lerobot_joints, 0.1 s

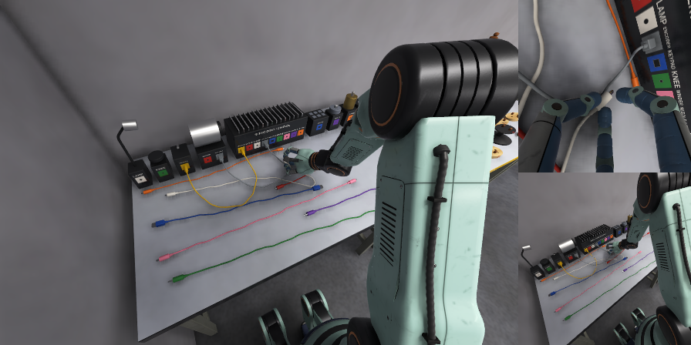R joints 26 23 120 -66 -36 96, 531 -132 26, 73 20 -66, 54 -75 38, 18, tips 0 -13 147, 21 12 147, -11 7 146. Torso joints 165. Base. Camera 54 181 593, 62 -24 -75, -37 -93 0
{"j1.pos": 25.6, "j2.pos": 23.3, "j3.pos": 120.0, "j4.pos": -66.1, "j5.pos": -36.3, "j6.pos": 95.8, "grip.pos": 13, "thumb_x.pos": 0.0, "thumb_y.pos": -13.3, "thumb_z.pos": 146.9, "index_x.pos": 21.4, "index_y.pos": 12.3, "index_z.pos": 146.9, "middle_x.pos": -10.9, "middle_y.pos": 6.6, "middle_z.pos": 145.6, "t1.pos": 164.8, "forward.pos": 0.0, "left.pos": 0.0, "turn_left.pos": 0.0}

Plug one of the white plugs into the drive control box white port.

{"j1.pos": 25.5, "j2.pos": 23.3, "j3.pos": 120.0, "j4.pos": -66.1, "j5.pos": -36.3, "j6.pos": 95.8, "grip.pos": 2, "thumb_x.pos": 0.0, "thumb_y.pos": -10.3, "thumb_z.pos": 145.5, "index_x.pos": 21.5, "index_y.pos": 12.3, "index_z.pos": 146.8, "middle_x.pos": -8.8, "middle_y.pos": 2.8, "middle_z.pos": 144.0, "t1.pos": 164.8, "forward.pos": 0.0, "left.pos": 0.0, "turn_left.pos": 0.0}
